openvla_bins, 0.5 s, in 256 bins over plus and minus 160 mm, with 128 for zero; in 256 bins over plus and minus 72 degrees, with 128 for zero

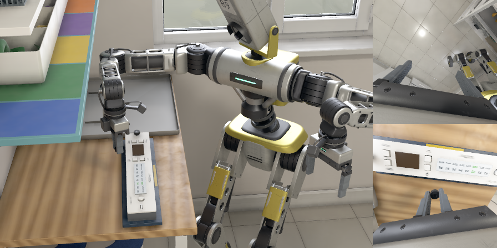R -218 75 1765, 1 86 51, 44 45 -77, 21. L 370 151 1471, 0 86 51, -52 -43 74, 110. Base. Camera 1075, -1 -86 -51

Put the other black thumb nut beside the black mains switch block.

153 160 80 128 98 111 0 128 128 128 128 128 128 255 128 128 128
